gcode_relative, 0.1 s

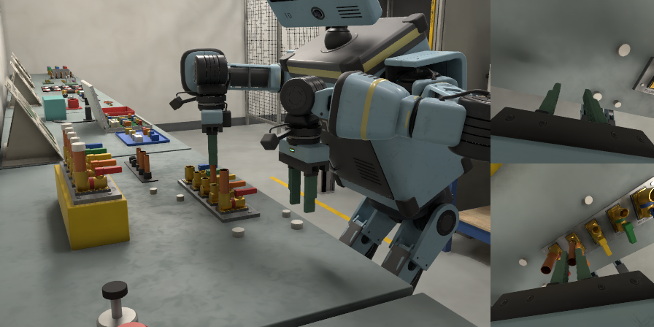R 483 27 122, 0 1 -100, -33 -94 -1, 14. L 406 316 90, 0 0 -100, 2 -100 0, 44. Base. Camera 877 1118 408, -39 -89 -25, -91 40 -1

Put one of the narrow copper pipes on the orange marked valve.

T1 G91 G1 X-0.6 Y-0.4 Z-1.6 A0.0 B0.0 C0.0 S9.3
